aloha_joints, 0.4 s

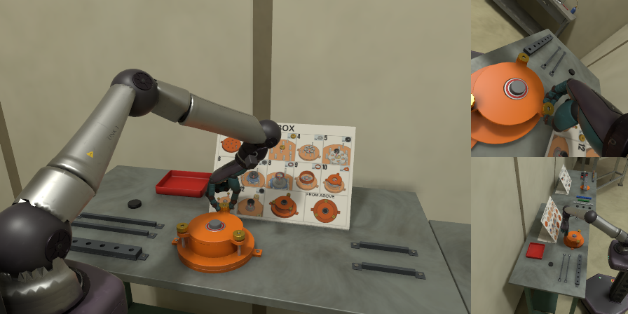R joints 2 62 -45 67 -117 -98 32, 559 -133 86, 0 0 -100, -15 99 0, 20, tips 9 29 124, 25 62 125, 7 65 126, -10 40 62, -21 39 56. Torso joints 715. Base. Camera -298 -445 586, 89 29 -36, 30 -95 -1
[0.030, 1.088, -0.781, 1.170, -2.045, -1.709, 0.552, 0.21, 0.009, 0.029, 0.124, 0.025, 0.062, 0.125, 0.007, 0.065, 0.126, -0.010, 0.040, 0.062, -0.021, 0.039, 0.056, 0.715, 0.000, 0.000, 0.000]

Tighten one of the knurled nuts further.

[-0.132, 0.893, -0.876, 1.671, -1.630, -1.179, 1.088, 0.00, 0.023, 0.058, 0.113, 0.021, 0.048, 0.120, 0.005, 0.050, 0.119, -0.010, 0.041, 0.058, -0.021, 0.040, 0.053, 0.715, 0.000, 0.000, 0.000]
